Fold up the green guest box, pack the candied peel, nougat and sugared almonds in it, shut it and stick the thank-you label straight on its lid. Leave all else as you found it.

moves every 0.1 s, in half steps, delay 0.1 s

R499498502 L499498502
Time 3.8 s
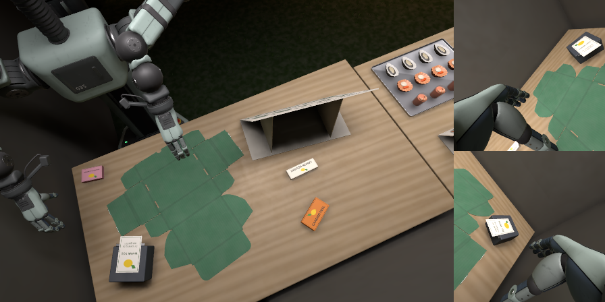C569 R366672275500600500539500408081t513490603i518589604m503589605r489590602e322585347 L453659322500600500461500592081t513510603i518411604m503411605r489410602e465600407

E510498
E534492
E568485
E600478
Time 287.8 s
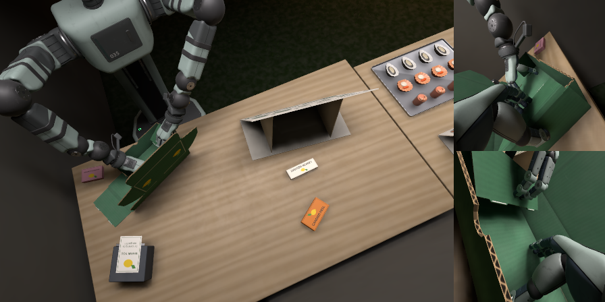C569 R404731324504600500596496471081t513489602i518589604m503590605r490591602e357620337 L429718351495600494565508576054t513492605i517426605m503424605r489428602e480624412

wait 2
Rm501500500
L504512504506500497500
L507512507507500496500
L508514509507500496500
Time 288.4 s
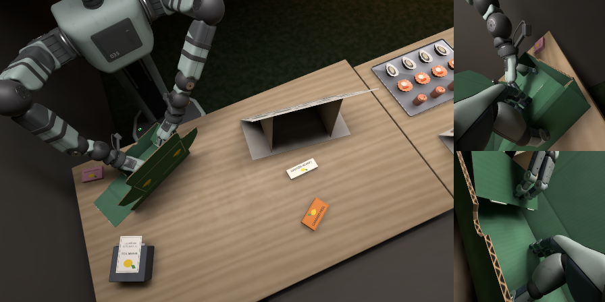C569 R404731324504600500596496471081t513489602i518589604m503590605r490591602e357620337 L429718351496600494565507576054t513491605i517426605m503424605r489428602e480624412

L507516510507500496500
L508516512509500495500r500501500
L508516512509500495500
L508518512509500495500r500501500
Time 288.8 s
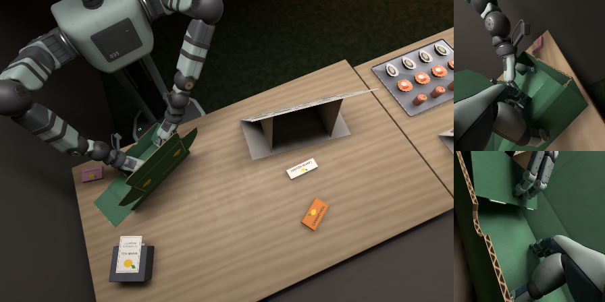C569 R404731324504600500596496471081t513489602i518589604m504590605r490591602e357620337 L429718351498600496565504576056t513491605i517424605m503422604r489427602e479623412

hold
Li500504501
Rm500499500 Lr501501500
hold
hold
Lr500501500
Rt500505501
hold
hold
Rm499500500
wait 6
Rm501500501
hold
hold
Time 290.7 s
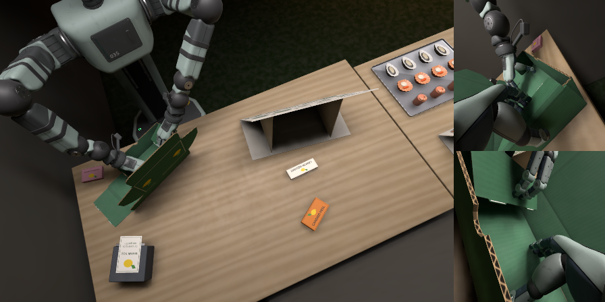C569 R404731324504600500596496471081t513489602i518589604m503590605r490591602e357620337 L429718352498600497565504576057t513491605i517423605m503421604r489425602e479623412

hold
hold
Rm500500499
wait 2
Rt500505501
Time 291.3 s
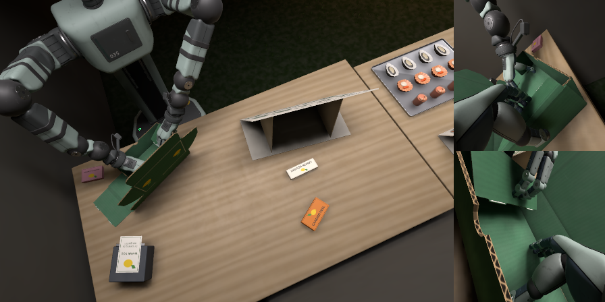C569 R404731324504600500596496471081t513490602i518589604m503589605r490591602e357620337 L429718352498600497565504576057t513491605i517423605m503421604r489425602e479623412

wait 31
Rt499505501
L500500500500500500500
hold
hold
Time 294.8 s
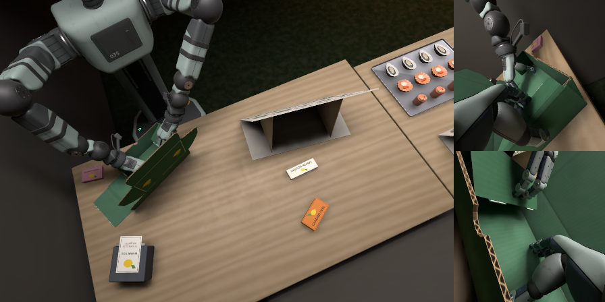C569 R404731324504600500596496471081t513489602i518589604m503590605r490591602e357620338 L429718352498600496565504576056t513491605i517424605m503422605r489426602e479623412

Lt500496500i500507500m500506500r500501500
L503504503
L500500500500500500500
Lr500501500
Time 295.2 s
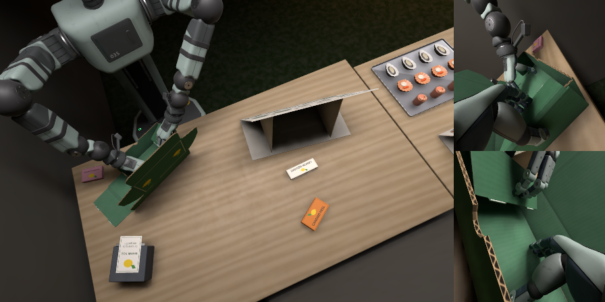C569 R404731324504600500596496471081t513489602i518589604m503590605r490591602e357619338 L429718351498600496565504575051t513490605i517427606m503425605r489427602e479623412

hold
Lt500495500i500505500m500505500
L500500500500500500500r500501500
Lm500504500
hold
Lr500501500
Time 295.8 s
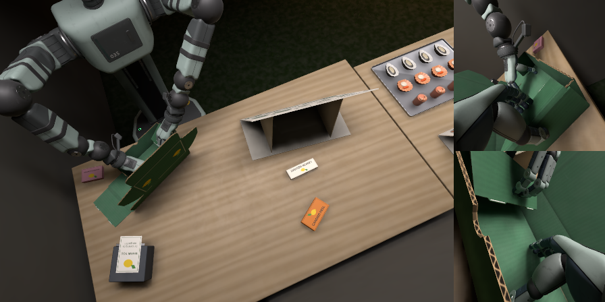C569 R404731324504600500596496471081t513489602i518589604m503590605r490591602e357619338 L429717351498600495565505575048t513489605i517430606m503428605r490428602e479623412

hold
R499502501 L501506504503500497500
R496486501 L505518512507500496500r500501500
R494462500 L507522513507498496500
R493438501t500499501 Lt500497499i500504499m500504500
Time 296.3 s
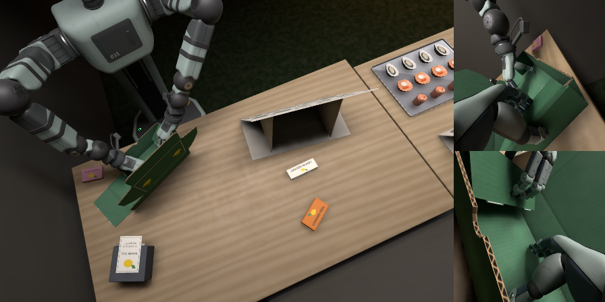C569 R404730324504600500596496471081t512493603i518589604m503590605r490591602e356619338 L429718351498600497566504575047t513488605i517430606m503428605r490429602e479622412

R490430495499498499500t500497501 Lr500501500
R481436482499496499500t500496500 Li500505500
R470446468499492499500 L505516509504500499500
R462452456499490499500 L503514509r500501500
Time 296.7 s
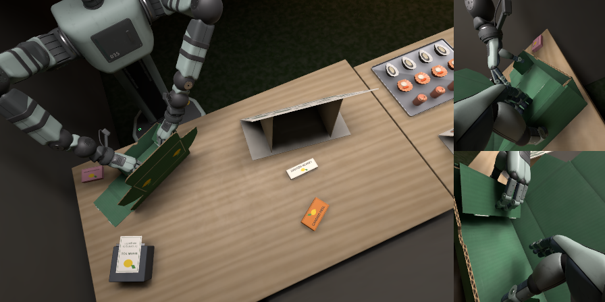C569 R400716321506600499596494473081t512490603i518589604m503590605r490591602e350608343 L429718352498600496565504576047t512487604i517429605m503427604r490430602e479622412

R461460449499490499500
R460468445500490500500
R460480442503490497500 L503514509504500499500r500501500
R460496442506490497500
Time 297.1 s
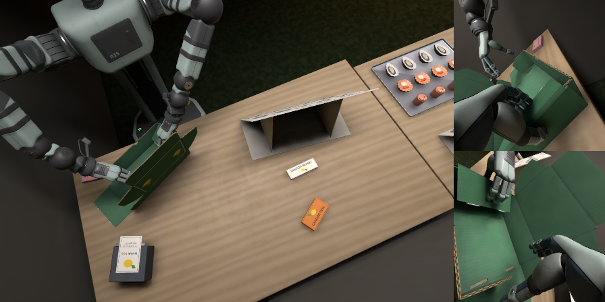C569 R391708309507600499598493480081t513490603i518589604m503590605r490591602e341605345 L429718351498600496565504576047t512488604i517429605m503427604r490431602e479623412

R460508439507492496500 L501514507
R463512436507492496500 L501514507504502499500r500501500
R466516436509492495500 L501514507
R468522439509492495500 L501512507503500500500r500501500
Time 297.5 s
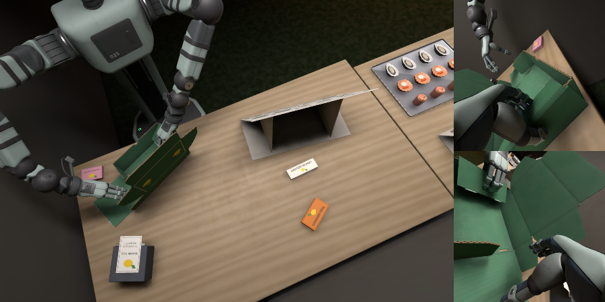C569 R384709298510599505599491486081t513490603i518589604m503590605r490591602e335614339 L429718351497600496565505576047t512488604i517430605m503428604r490431602e479623412

R477532445507492496500
R488546451510494496500 L500512506
R503550453509498497500 Lr500501500
R501496501500500500500 L501500501500500500500
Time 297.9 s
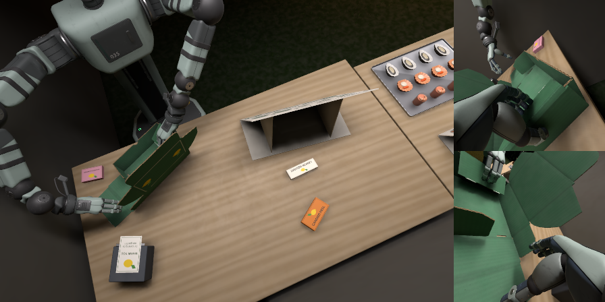C569 R379715287512599512599489491081t512490603i518589604m503590605r490591602e331630333 L429718351497600496565506576047t512489604i517430605m503429604r490432602e479623412

hold
hold
Lt501494500i500505500m500504500r500501500
L500500503
hold
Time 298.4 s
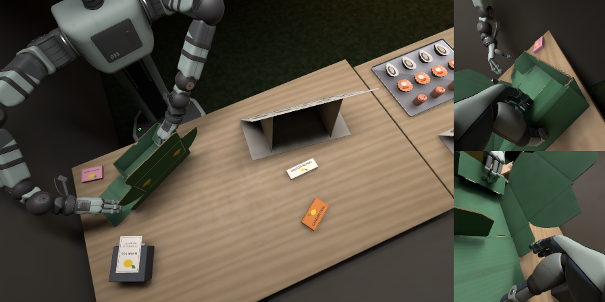C569 R379715287512599512599489491081t512490603i518589604m503590605r490591602e331630333 L429718351496600495565506576046t513489604i517432606m503430605r490433602e480623412

R503502500497506500500
R504504499493512501500 L501502504
R506508497490518504500
R506510495490522504500
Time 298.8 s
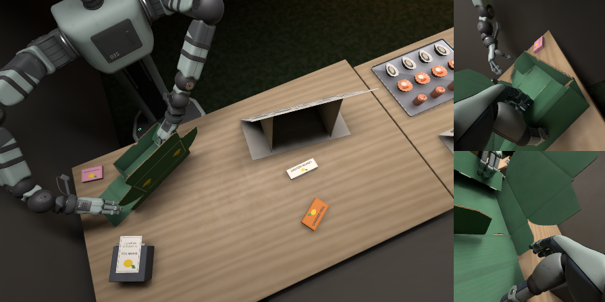C569 R379716286512599509598489487081t512490603i518589604m503590605r490591602e331629333 L429718351497600495565506576046t513489604i517432606m503430605r490433602e480623412

R509514492487524504500 L500502503
R513516488487526504500
R525516485487526504500 L500504503
R537518484487524504500
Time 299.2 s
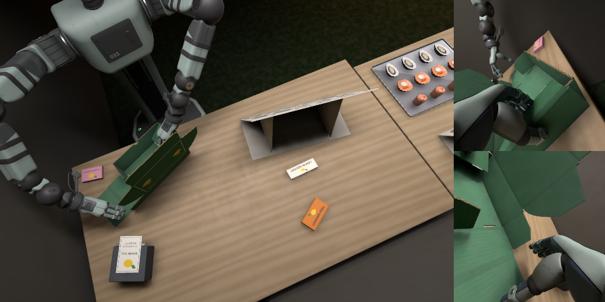C569 R382719283510599498594490468081t512490603i518589604m503590605r490591602e334625334 L429718351496600495565506576045t513489604i517432606m503430605r490433602e480623412

R541518497490518504500
R541516514494512503500
R530512527 L500504503
R520508528
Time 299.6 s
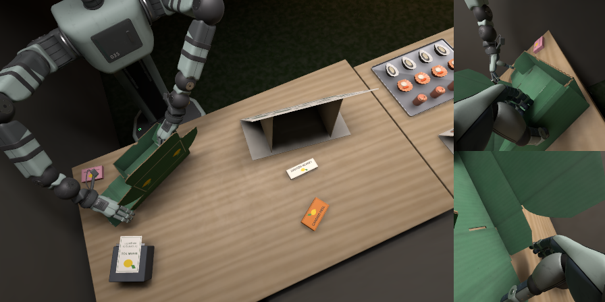C569 R389723282507599491590490458081t512490603i518589604m503590605r490591602e341624334 L429718351496600495565506576045t513489604i517432606m503430605r490433602e480623412

R512502519 L500506503
R505500509
Ri500501500
hold
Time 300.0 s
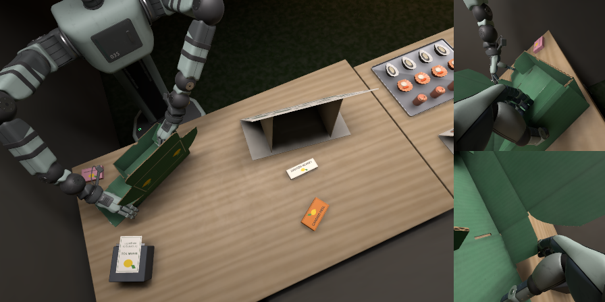C569 R392724286507599491590490458081t512490603i517589604m503590605r490591602e343624334 L429718351496600495565506576045t513489604i517432606m503430605r490433602e480623412

Ri501500500
R496498507 Lt500493500r500501500
R490498512
R484496518
R481494521499496501500
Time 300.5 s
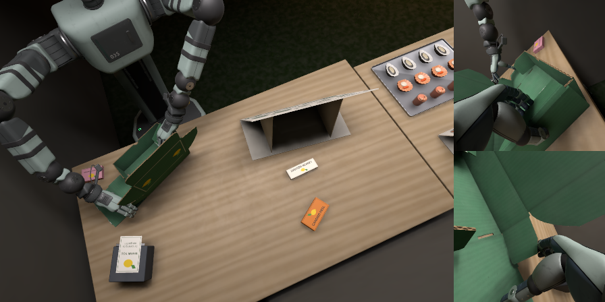C569 R391724287507599491590489458081t512490603i518589604m503590605r490591602e343623334 L429718351496600495565506576045t513489605i517432606m503430605r490434602e480623412

R478494520499492501500
R478494520500490500500i500501500
R481494523500486500500
R483494526497482500500
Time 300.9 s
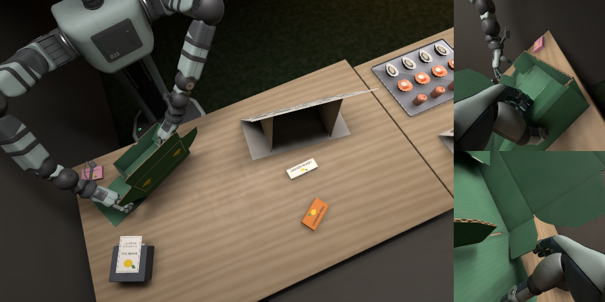C569 R386723291507599491592490463081t512490603i518589604m503590605r490591602e339621336 L429718351496600495565506576045t513489605i517432606m503430605r490434602e480623412

R488494528497480500500
R492494529499478501500
R497494530497476503500
R506494530496476501500i501500500
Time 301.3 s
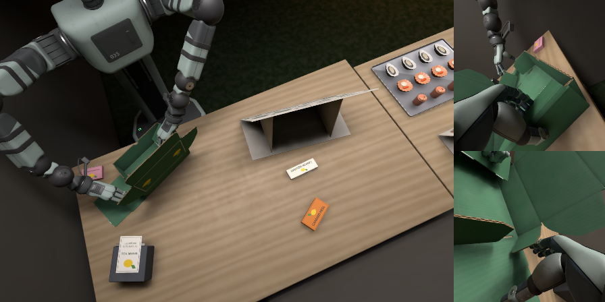C569 R384722297508599490597490478081t512490603i517590604m503590605r490591602e337619336 L429718351496600495565506576045t512489605i517432606m503431605r490434602e480623412

R513492529497476500500
R516492526497478500500i501500500
R520492522496478501500
R525494521496478501500
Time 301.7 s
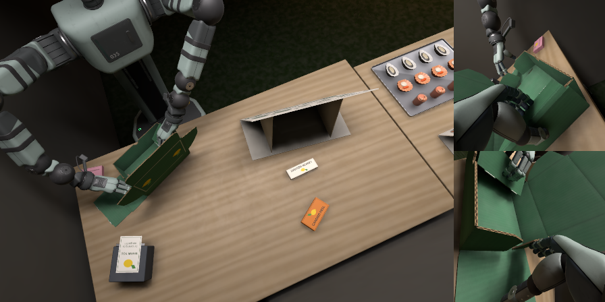C569 R386720302510599489599490494081t512490603i518589604m503590605r490591602e339618337 L429718351496600495565506576045t512489605i517432606m503431605r490434602e479623412

R528496518497480500500
R528498515496484498500
R525500512496488498500
R518500511497492500500
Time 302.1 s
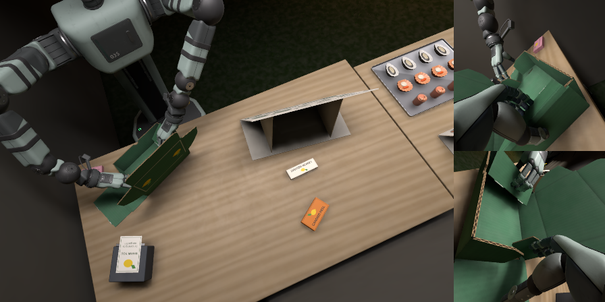C569 R392720305511599488599490508081t512490603i518588604m503590605r490591602e343618337 L429718351496600495565506576045t512489605i517432606m503431605r490434602e479623412

R511498506
hold
Ri499500500m501502500
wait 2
Rm501502500
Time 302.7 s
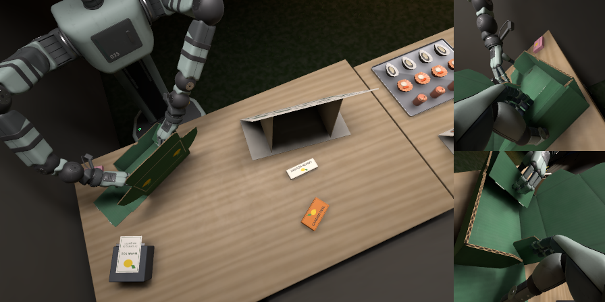C569 R394720306511599487599490510081t512490603i518590604m503589605r490591602e344618337 L429718351496600495565506576045t512489605i517432606m503431605r490434602e479623412

hold
R500500503m501503500
hold
Rm500502499
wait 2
R489496494501504501500
R476492486504508502500
R467482479507516499500
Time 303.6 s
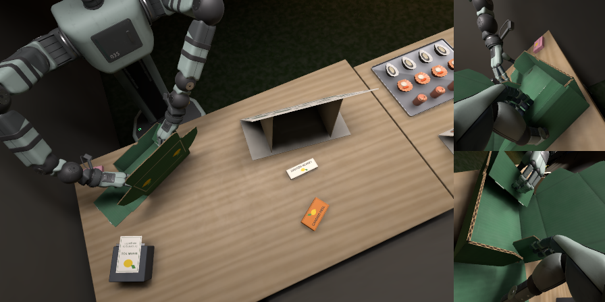C569 R393720305511599488599490509081t512490603i517589604m504590605r490591602e344618337 L429718351496600495565506576045t512489605i517432606m503431605r490434602e479623412

R465472480507522499500m500499500
R476468489507524499500
R490468501507526499500 L501504504
R498472510507528499500
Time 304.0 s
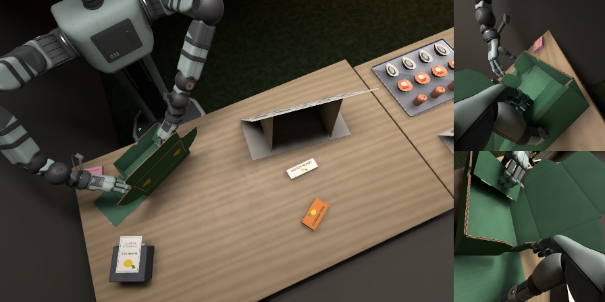C569 R386715302510599491599489495081t512490603i517589604m504590605r490591602e338615339 L429718351497600495565506576045t512489605i517432606m503431605r490434602e480623412

R501474516506528500500
R504476519506528500500
R505476520504528499500
R505478520504528499500
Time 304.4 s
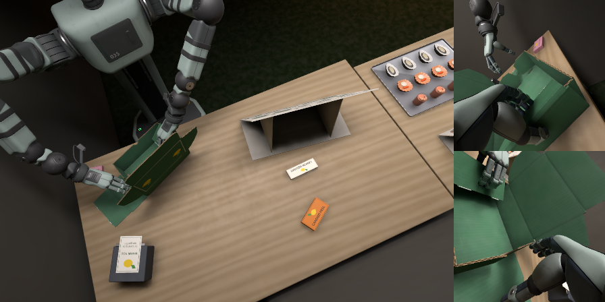C569 R386709304509599494595489471081t512490603i517589604m504590605r490591602e337608343 L429718351496600495565506576045t512489605i517432606m503430605r490434602e480623412

R506482521504528499500e498476518
R508490523501528499500
R509498522499530499500
R512500522499528499500
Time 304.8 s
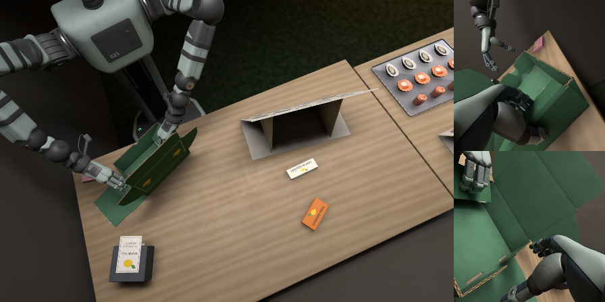C569 R387707308509599495588489454081t512490603i517589604m504590605r490591602e336602347 L429718351496600495565506576045t512489605i517432606m503430605r490434602e480623412

R513502523499528499500
R512502522499528499500
R511502520499528499500
R511500520499528499500
